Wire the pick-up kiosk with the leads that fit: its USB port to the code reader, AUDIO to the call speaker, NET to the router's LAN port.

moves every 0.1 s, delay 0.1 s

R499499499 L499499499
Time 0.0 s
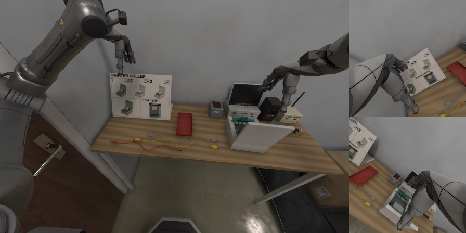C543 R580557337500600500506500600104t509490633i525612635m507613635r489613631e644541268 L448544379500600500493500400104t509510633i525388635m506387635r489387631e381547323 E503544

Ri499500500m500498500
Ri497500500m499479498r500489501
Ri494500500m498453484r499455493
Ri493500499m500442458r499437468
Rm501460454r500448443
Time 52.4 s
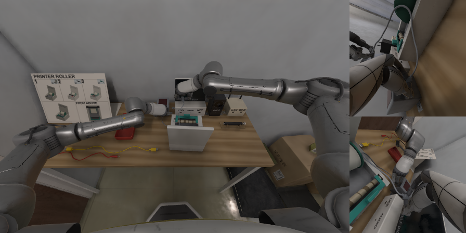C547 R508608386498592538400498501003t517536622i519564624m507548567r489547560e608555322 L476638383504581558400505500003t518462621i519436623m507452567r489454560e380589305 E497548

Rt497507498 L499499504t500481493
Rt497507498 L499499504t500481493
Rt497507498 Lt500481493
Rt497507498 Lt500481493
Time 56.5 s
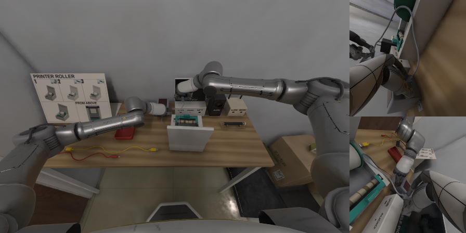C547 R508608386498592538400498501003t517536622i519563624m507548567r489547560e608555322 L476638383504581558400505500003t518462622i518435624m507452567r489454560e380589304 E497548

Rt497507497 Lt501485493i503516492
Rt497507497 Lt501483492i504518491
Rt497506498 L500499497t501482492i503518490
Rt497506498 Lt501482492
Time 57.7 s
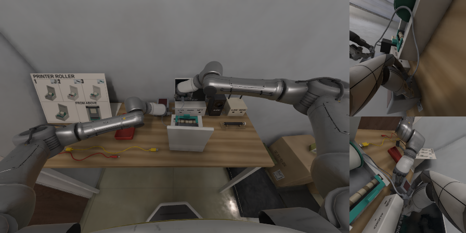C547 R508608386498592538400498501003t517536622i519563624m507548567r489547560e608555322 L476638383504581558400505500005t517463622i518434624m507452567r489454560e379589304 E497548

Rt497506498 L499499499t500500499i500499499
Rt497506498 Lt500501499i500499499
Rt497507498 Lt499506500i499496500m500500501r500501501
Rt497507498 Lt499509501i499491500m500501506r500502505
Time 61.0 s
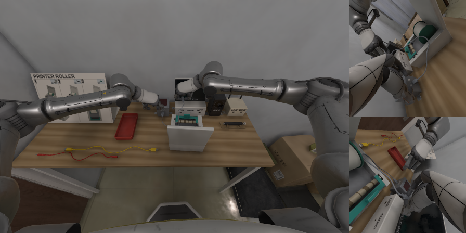C547 R508608386498592538400498501003t517536622i519563624m507548567r489547560e608555322 L466617373498594534400500496020t516474622i518424624m507453580r489456571e371564307 E497548

Rt497507498
Rt497507498 Lt500501502i499498502
Rt497507497 Lt498507507i498490508
Rt497507497 Lt496520512i498477512
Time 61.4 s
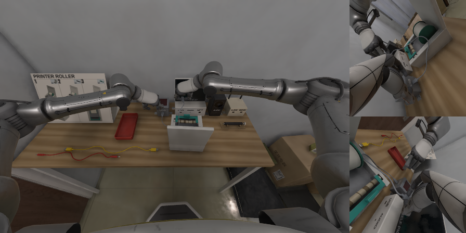C547 R508608386498592538400498501003t517536622i519563624m507548567r489546560e608555322 L466617373498594534400500496024t515476625i516420628m507453580r489456571e371564307 E497548

Rt497507497 Lt495528509i500473508
Rt497506498 Lt495527503i501479502
Rt497506498 Li501488498
Rt497507498
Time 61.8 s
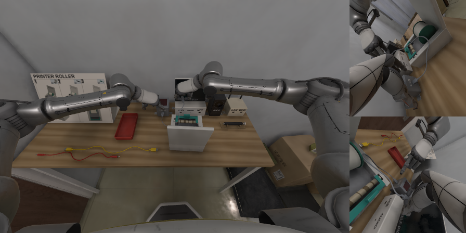C547 R508608386498592538400498501003t517536622i519563624m507548567r489547560e608555322 L466617373498594534400500496071t509508634i516390635m507453580r489456571e371564307 E497548

Rt497507498
Rt497507497
Rt497507497 Lt500497500i500507501
Rt497507497 Lt501493500i500510501
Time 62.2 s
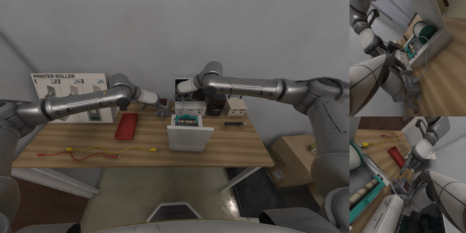C547 R508608386498592538400498501003t517536622i519563624m507548567r489547560e608555322 L466617373498594534400500496072t509509633i516390634m507453580r489456571e371564307 E497548

Rt497507497 Lt502491500i500512501
Rt497507497 Lt502490500i500510500
Rt497507497 Lt502490500i500510500
Rt497507497 Lt502490500i500511500
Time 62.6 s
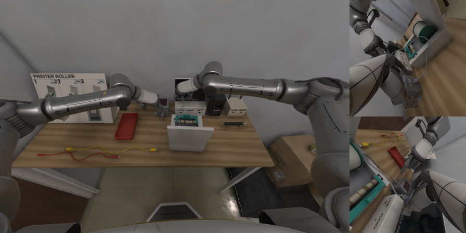C547 R508608386498592538400498501003t517536622i519563624m507548567r489547560e608555322 L466617373498594534400500496052t511496634i516405635m507453580r489456571e371564307 E497548

Rt497507497 Lt502490500i500511500
Rt497507498 Lt502489500i500511500
Rt497507498 Lt502489500i500510500
Rt497507497 Lt502490500i500511500
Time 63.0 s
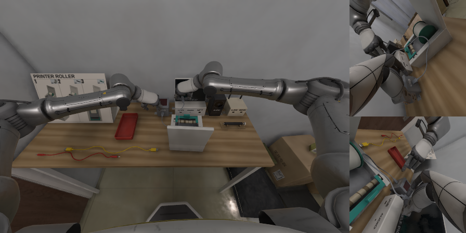C547 R508608386498592538400498501003t517536622i519563624m507548567r489547560e608555322 L466617373498594534400500496031t513483634i516419635m507453580r489456571e371564307 E497548

Rt497507497 Lt501492501i500510500
Rt497507497 Lt501494501i500504500
Rt497507497 Lt501493500i500503500
Rt497507497 Lt500498499i500505499
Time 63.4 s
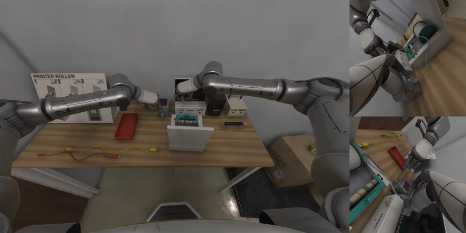C547 R508608386498592538400498501003t517536622i519563624m507548567r489547560e608555322 L466617373498594534400500496018t515474634i516427635m507453580r489456571e371564307 E497548

Rt497507498 Lt501490497i502515496m500500498r500500498
Rt497507498 Lt500499500i500501500m499500501r500500501
Rt497507498 Lt500498500i500499500m499500501r500500501
Rt497507497 Lt500490498i501507498m500500499r500500498
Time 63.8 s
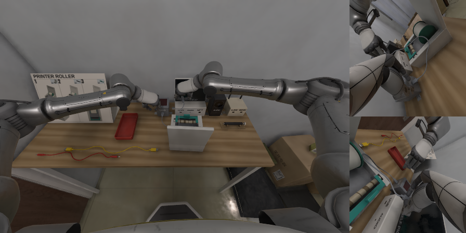C547 R508608386498592538400498501003t517536622i519563624m507548567r489547560e608555322 L466617373498594534400500496011t515470633i517433634m507453580r489456571e371564307 E497548

Rt497507497 Lt500500501i499496501m500501500r500501500
Rt497507497 Lt500497500i500501500r500501500
Rt497507497 Lt499506502i499491502r500500502
Rt497507497 Li499495501
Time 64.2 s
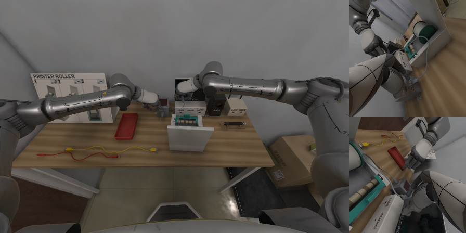C547 R508608386498592538400498501003t517536622i519563624m507548567r489547560e608555322 L466617373498594534400500496007t516466634i517434634m507453580r489457571e371564307 E497548

Rt497507497
Rt497507498
Rt497507498
Rt497507498
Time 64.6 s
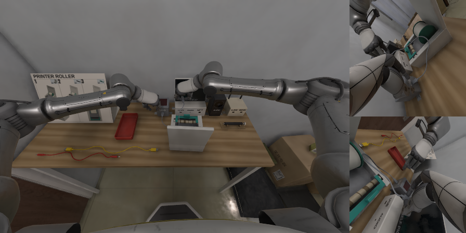C547 R508608386498592538400498501003t517536622i519563624m507548567r489547560e608555322 L466617373498594534400500496012t515470634i516430635m507453580r489457572e371564307 E497548

Rt497507497
Rt497507497 L500500499
Rt497507497
Rt497507497
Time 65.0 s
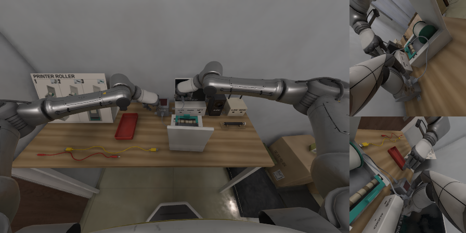C547 R508608386498592538400498501003t517536622i519563624m507548567r489547560e608555322 L466617373498594534400500496012t515470634i516430635m507453580r489457572e371564307 E497548

Rt497507497 L501499499
Rt497507497
Rt497507498
R506499499500502500500t497507498
R514499499500506500500t497507498
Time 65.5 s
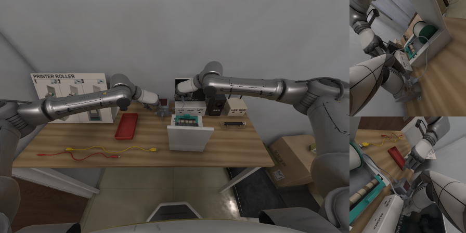C547 R508608386498592538400498501003t517536622i519563624m507548567r489547560e608555322 L466617373498594534400500496012t515470634i516430635m507453580r489457572e371564308 E497548

R525499499500509500500t497507497 L500499499
R533500499500512500500t497507497
R536500500500515500500t497508497
R535501500500515500500t498509496i502492496
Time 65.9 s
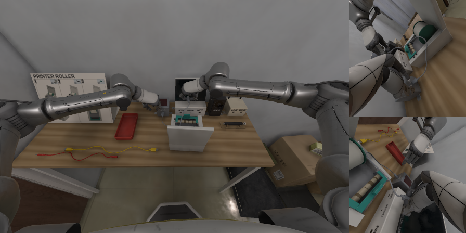C547 R520609386504593538401498517003t517536622i519563624m507548567r489546560e617556315 L466617373498594534400500496012t515470634i516430635m507453580r489457572e371564308 E497548

R532502500500515500500t498511496i502491496
R530502500500515500500t498512496i502490495
R529503500500515499500t498511496i501491496
R528505498500515499500t498509497i501493497
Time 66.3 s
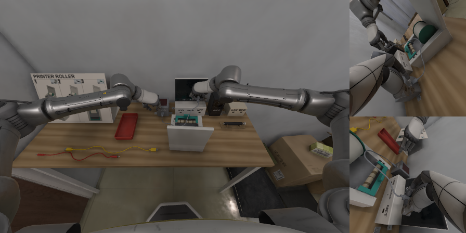C547 R534610386512593536408497538003t517537622i519563624m507548567r489546560e623558308 L466617373498594534400500496012t515470634i516430635m507453580r489457572e371564308 E497548

R526507495501515500500t498507497i501494497
R526508494501515500500t498509496i501492496
R524509492500515500500t498510496i501491496
R522510491500516499500t498512496i501490495
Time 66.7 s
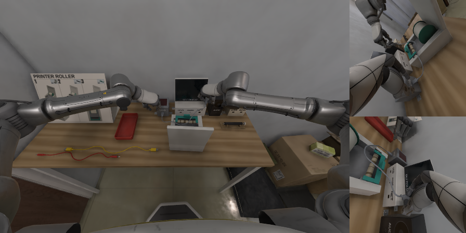C547 R546613384520593532418497558003t517536622i519563624m507548567r489546560e628563301 L466617373498594534400500496012t515470634i516430635m507453580r489457572e371564308 E497548

R518509492500513499500t498514495i502488494
R513507494500510499500t499515494i503487493
R507503496500506499500t499515494
R502501498t498511496i502491496
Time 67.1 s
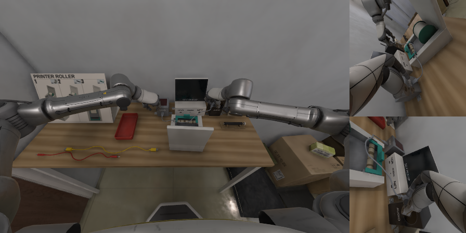C547 R553617381525593528430498571003t517537622i520563624m507548567r489546560e630566298 L466617373498594534400500496012t515470634i516430635m507453580r489457572e371564308 E497548

Rt498506497i500495497
Rt498506497
Rt498506497
Rt498507498
